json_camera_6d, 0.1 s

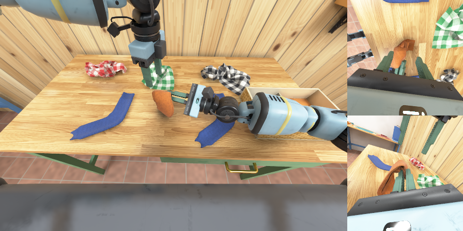R -15 -77 436, -94 -27 23, 28 -96 0, 7. L -66 -131 393, 0 57 82, 36 -77 53, 60. Base. Head 0 55. Camera 1244, 0 -57 -82
{"right": {"position": [-0.015, -0.077, 0.436], "rotation": [-0.216, -0.068, -0.974, 0.280, -0.960, 0.005], "gripper": 0.007}, "left": {"position": [-0.066, -0.131, 0.393], "rotation": [-0.934, -0.292, 0.206, 0.358, -0.766, 0.535], "gripper": 0.060}, "base": [0.000, 0.000, 0.000], "head": [0.001, 0.960]}

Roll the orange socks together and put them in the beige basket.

{"right": {"position": [-0.015, -0.077, 0.435], "rotation": [-0.133, -0.322, -0.937, 0.329, -0.907, 0.265], "gripper": 0.006}, "left": {"position": [-0.066, -0.131, 0.393], "rotation": [-0.934, -0.292, 0.206, 0.358, -0.766, 0.535], "gripper": 0.060}, "base": [0.000, 0.000, 0.000], "head": [0.001, 0.960]}
